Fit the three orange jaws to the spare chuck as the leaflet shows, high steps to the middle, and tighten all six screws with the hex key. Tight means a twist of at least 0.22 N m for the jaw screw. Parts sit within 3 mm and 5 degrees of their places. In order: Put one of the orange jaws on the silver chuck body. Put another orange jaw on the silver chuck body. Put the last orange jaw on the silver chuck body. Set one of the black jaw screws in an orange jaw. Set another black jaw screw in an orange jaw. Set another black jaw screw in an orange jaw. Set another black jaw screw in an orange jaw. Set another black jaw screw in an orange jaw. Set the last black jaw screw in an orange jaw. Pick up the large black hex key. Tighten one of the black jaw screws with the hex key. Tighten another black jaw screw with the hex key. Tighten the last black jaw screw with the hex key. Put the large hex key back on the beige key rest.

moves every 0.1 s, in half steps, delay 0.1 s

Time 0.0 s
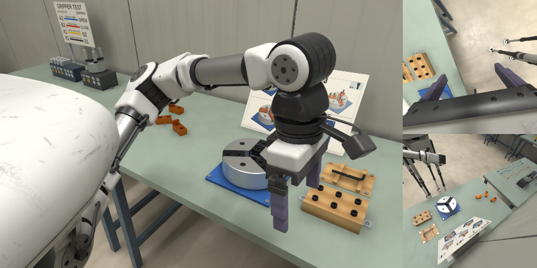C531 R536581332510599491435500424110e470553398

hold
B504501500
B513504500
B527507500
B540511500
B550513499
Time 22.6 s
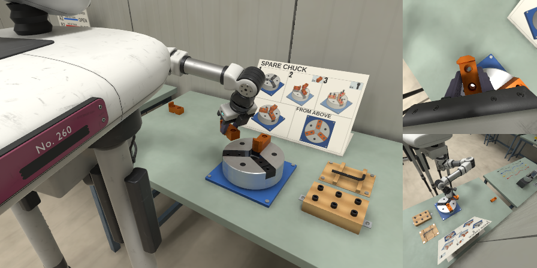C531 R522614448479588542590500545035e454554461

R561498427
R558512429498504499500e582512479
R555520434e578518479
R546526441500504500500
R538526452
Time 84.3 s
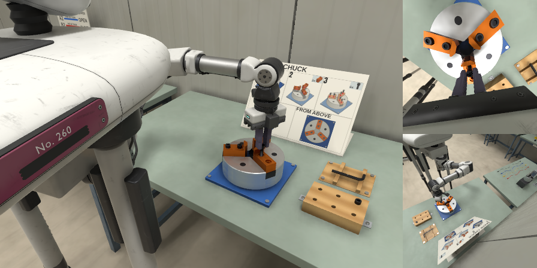C531 R541616425500600500592500539015e459560463

R500524500
R500522500
R500518500
R500512500
R500506500
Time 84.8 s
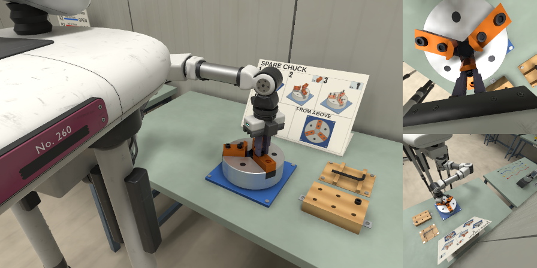C531 R541621425500600500592500539015e459562464

hold
hold
R502502501500500500511
hold
hold
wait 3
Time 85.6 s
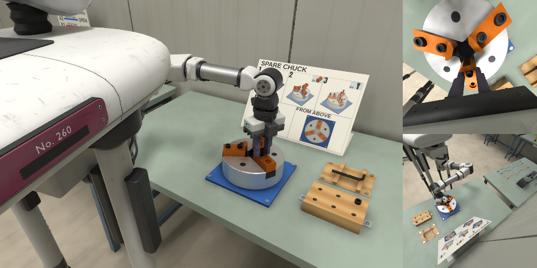C531 R541622425500600500592500539026e459563464

R498496499
R500488500
R501474498501500498503
R505460496
R518462487
R540478477
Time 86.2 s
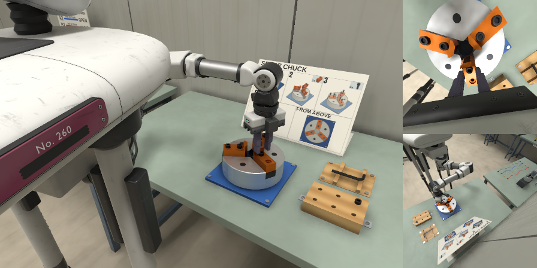C531 R542617424501600500592499539026e459560463

R558500466
R573518456
R583526450e593520469
R586530449500500500500
R586530449
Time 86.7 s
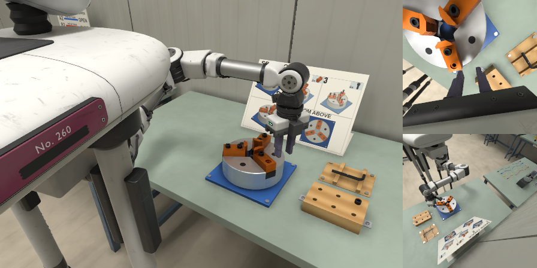C531 R558617415500600500592500539029e477560457

R586530449
R587530447501498498503
R585530446
R584530448
R586530449
